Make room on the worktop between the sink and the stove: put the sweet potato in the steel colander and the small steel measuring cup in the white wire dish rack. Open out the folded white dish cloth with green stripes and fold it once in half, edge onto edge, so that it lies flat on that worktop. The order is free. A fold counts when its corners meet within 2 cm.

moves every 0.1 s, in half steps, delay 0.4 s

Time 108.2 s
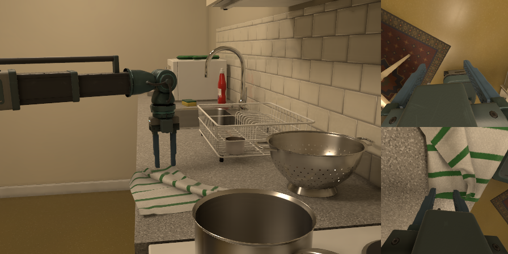C513 R479587502500600500405500469036e457524490 L230587603500600500599500514080e234524578

hold
R500498498
hold
R502498500500502500500
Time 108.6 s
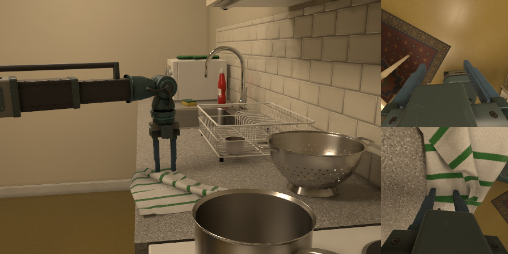C513 R479591502500600500405500469036e457528490 L230591603500600500599500514080e234528578

R509498511500504500500
R517498524500506500500
R527498537500508500500
R532498544500510498500
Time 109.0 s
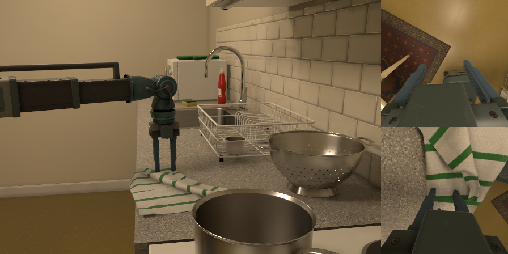C513 R479591502500600500405500469036e457528490 L230591603500600500599500514080e234528578

R534498548500512498500
R534498548502512500500
R536498548502512500500
R534498546500512500500
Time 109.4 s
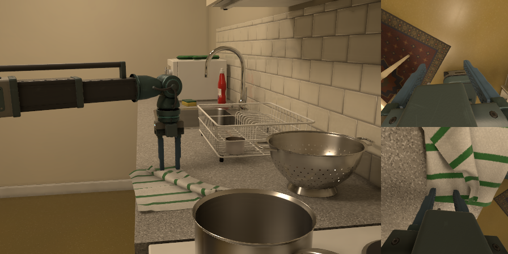C513 R483591507499600500404499474036e461528495 L230591603500600500599500514080e234528578

R527498539500510498500
R520498528502506498500
R510498515502504500500
R505498505
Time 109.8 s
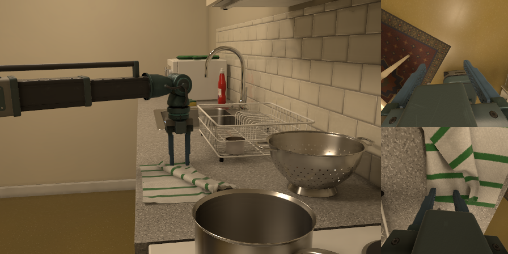C513 R490591517499600500402499482036e468528503 L230591603500600500599500514080e234528578

hold
hold
R502496500 L500496498
R502486502e500488502 L500486498e500488500
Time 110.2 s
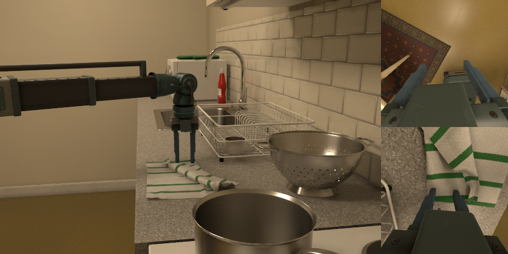C513 R493591522500600500401500486036e472528509 L230591603500600500599500514080e234528578

R502470500e500472502 L500468498e500472500
R498454498e498458500 L498454498e500458500
R497450496e498456500 L498452498e500456500
R498462498e498466500 L498462498e500466500
R500480498
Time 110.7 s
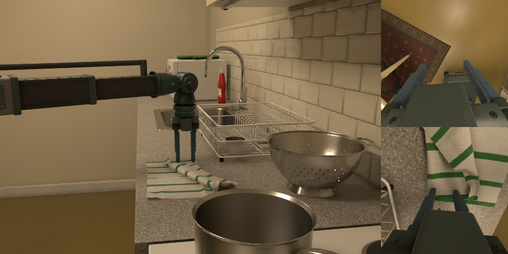C513 R494590522500600500401500486036e472527509 L230590603500600500599500514080e234527578

hold
hold
hold
hold
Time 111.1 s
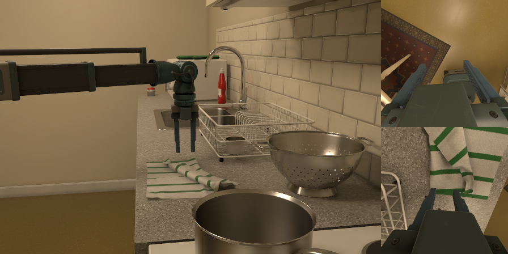C513 R494582522500600500401500486036e472519509 L230581603500600500599500514080e234519579

R511496476498490498492
R528496452497480496500
R543496428495470495500
R551496415495464495500
R557496410493460495500
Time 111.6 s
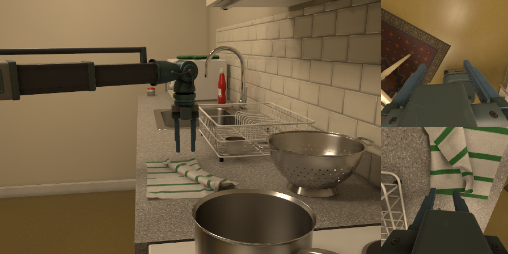C513 R494582522500600500401500486036e472519509 L230582603500600500599500514080e234519578

R557496410493460495500
R557494410491462495500
R557494408491462495500
R557494410491460495500
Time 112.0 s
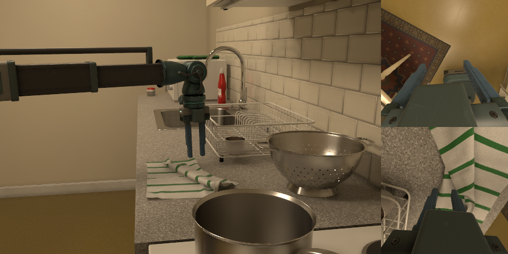C513 R504582507503600497407502464028e478519499 L230582603500600500599500514080e234519578

R553494412492462497500
R543494428492470497500
R531494446494478497500
R516496472496488499500
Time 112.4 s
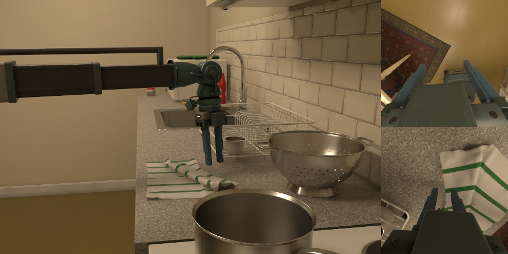C513 R516581488508599493421502439028e486519486 L230582603500600500599500514080e234519579

R505496489
hold
hold
R498496498
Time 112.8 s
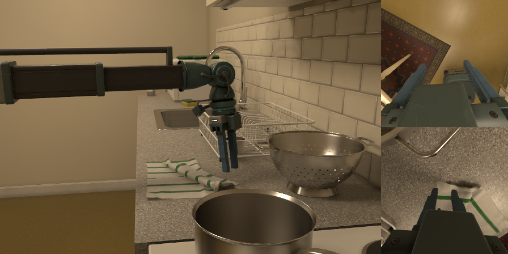C513 R524581476511599491434500425028e493519475 L230582603500600500599500514080e234519579

R498498498
R498506498e500510498 L497508496e500510500
R498524498e500526498 L497524496e500526500
R498538498e500540498 L498540498e500540500
R498542498e500544498 L500542500e500544500
R498534498e500536498 L500534498e500536500
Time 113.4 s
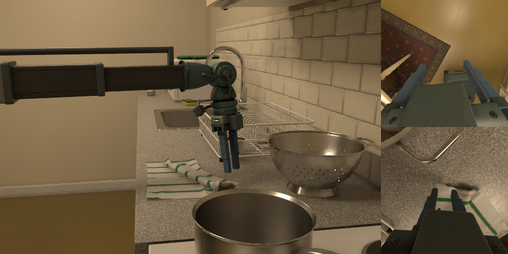C513 R525581474511599490435499424028e494519474 L230582603500600500599500514080e234519579

R500516498e500520498 L498518498e500520500
hold
hold
hold
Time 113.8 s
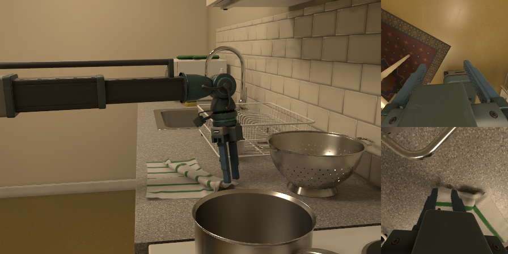C513 R525589474511599490435500424028e494526474 L230590603500600500599500514080e234526578

R498496498
hold
hold
R498498498502500502490
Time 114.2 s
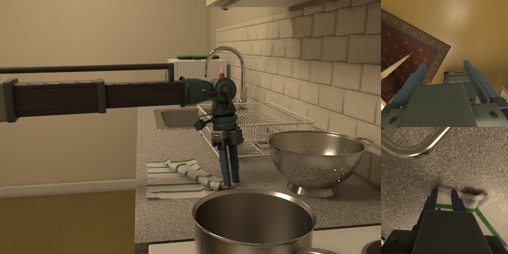C513 R525591474511599490435500424028e494528474 L230591603500600500599500514080e234528578

R498498498502500502490
R498498498502498500490
R498496498500500500500
R499496496500500500490
R500498498500500500491
R498496498500500500495
hold
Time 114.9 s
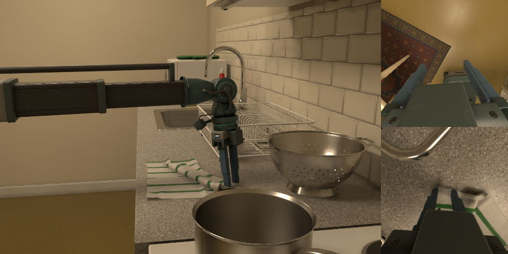C513 R525591475510599491435500424027e494528473 L230591603500600500599500514080e234528578

hold
hold
R497492496504500483500
R494484497507500465500
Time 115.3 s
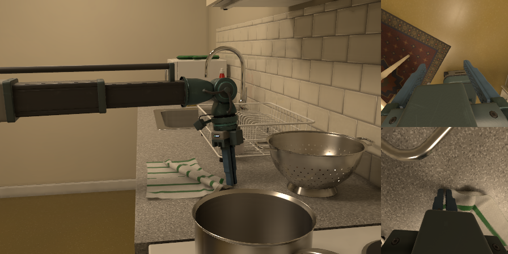C513 R525591474510599491436500423005e494528473 L230591603500600500599500514080e234528578

R485466494511502446500
R479448491514504436500
R468430486517508431500
R459418483520510435500
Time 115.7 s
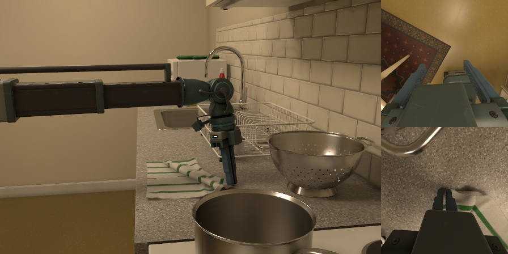C513 R525590474518598492436506424005e492528473 L230591603500600500599500514080e234528578

R447418477521514443500
R436426474524518454500
R425442469526522466500
R419462466526524481500
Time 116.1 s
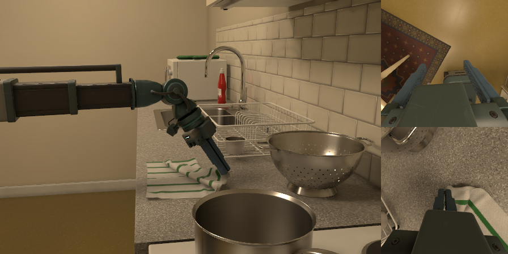C513 R521582473554584499442536427003e464528466 L230591603500600500599500514080e234528578

R415494465522528497500
R415522465520530514500
R423552466514530532500 L500498498
R434572470506530548500
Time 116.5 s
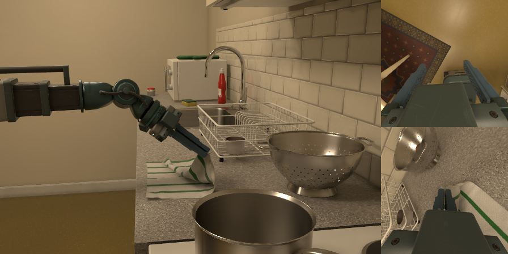C513 R506567467580560502450568446003e435528459 L230591603500600500599500514080e234528578

R449578476498526559500
R461574483494524563500
R474560487491520568500
R485544492489516568500
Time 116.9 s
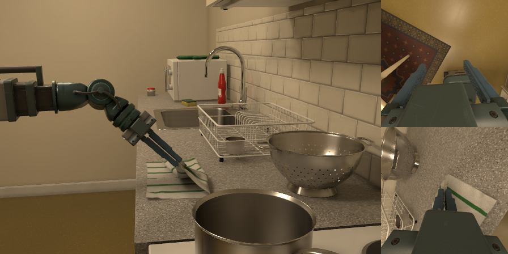C513 R491571461573568495435567465003e421528456 L230591603500600500599500514080e234528578

R491524495489510558500
R496508499492506543500
R498500498495502525500
hold
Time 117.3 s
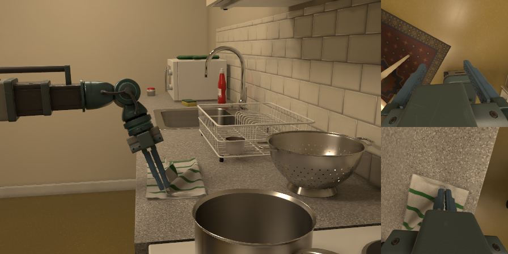C513 R482587457530593481406526478003e436528461 L230591603500600500599500514080e234528578

hold
hold
hold
R500498498500500500513
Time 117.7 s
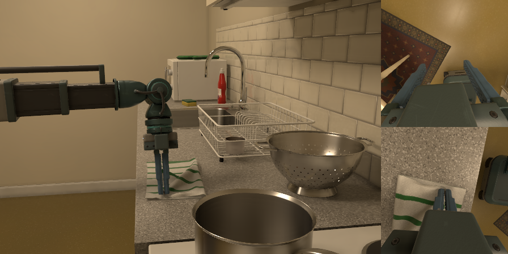C513 R481589457505597475402501481003e454528465 L230591603500600500599500514080e234528578

R498498498500500500527
hold
hold
hold
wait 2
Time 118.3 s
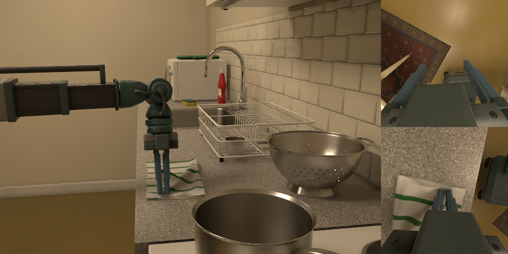C513 R481589457504597475402500481013e454528465 L230591603500600500599500514080e234528578

hold
R500492498 L500494498
R500480498e500482502 L500480498e500482500
R500462498e500466502 L498462498e500466500
R498448498e498456502 L498448498e500456500
R498444498e499454504 L498444498e500454500
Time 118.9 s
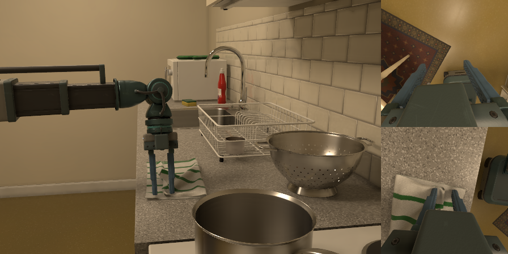C513 R481589457504597475402500481030e454528465 L230591603500600500599500514080e234528578

R498450498e500454500 L500450498e500454500
R500462498e500464498 L500462498e500464500
R500480498e500482500 L498480498e500482500
L498494498
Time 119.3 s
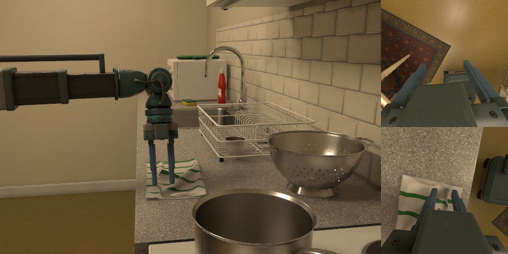C513 R481582457505597475402500481030e454522465 L230584603500600500599500514080e234522578

hold
hold
hold
R497498521504500499497
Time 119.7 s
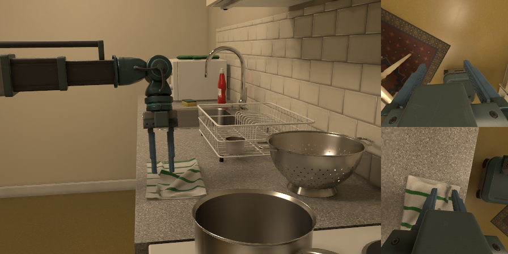C513 R481576457505597475402500481030e454515465 L230578603500600500599500514080e234515578

R494502547508500501497
R493504571514500502500
R495504583517500504500
R494502592519498504500
R492502594519498504500
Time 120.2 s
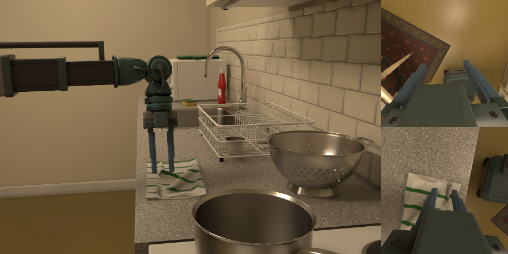C513 R481576460505597477402500481030e454515466 L230578603500600500599500514080e234515578

R492500594519498504500
R494500592519498504500
R494498592519498504500
R492498594519498504500
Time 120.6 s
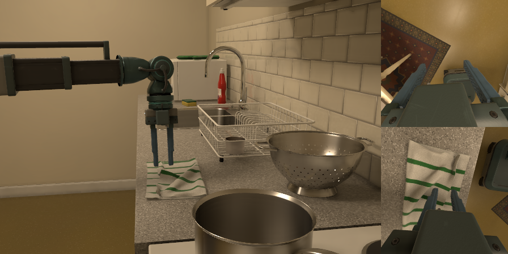C513 R480577475502599487402500480027e455515475 L230578603500600500599500514080e234515578

R492496594519498504500
R494494590519500504500
R495494571517500504500
R495494551512498502500
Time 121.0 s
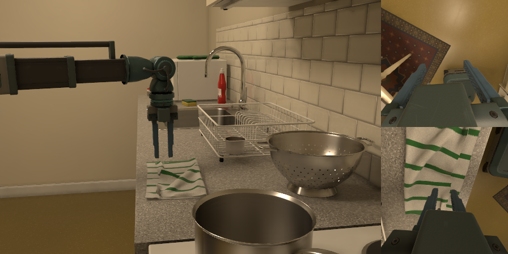C513 R479578498500600501402500479027e456515485 L230578603500600500599500514080e234515578

R495496525
R497496508
hold
hold
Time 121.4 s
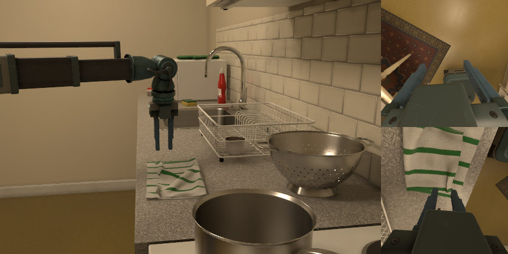C513 R478577514497599511402500478027e457515495 L230578603500600500599500514080e234515578

R492496497
R485496496
R488496498
hold
hold
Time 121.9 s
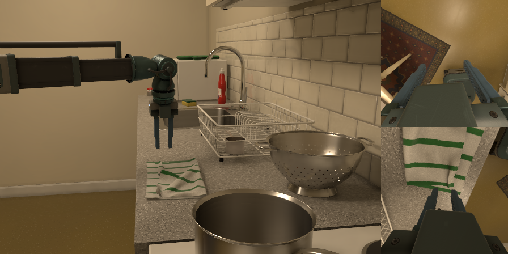C513 R477577518496599514403500477027e458515497 L230578603500600500599500514080e234515578

hold
R497502496 L498502498
R497514496e500518498 L498516498e500518500
R498532498e500534500 L500532498e500534500
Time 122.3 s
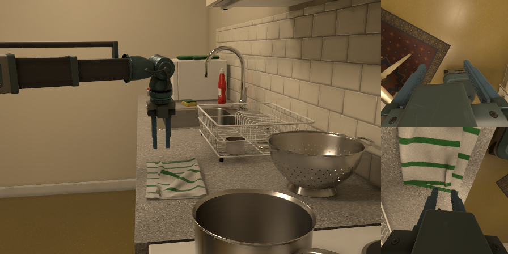C513 R475577518497599514403500477027e456515497 L230578603500600500599500514080e234515578

R500544498e500544500 L500546498e500544500
R500548498e500546500 L500548498e500546500
R500542498e500546498 L497544496e500546500
R498530498e500534498 L497532496e500534500
R498512498
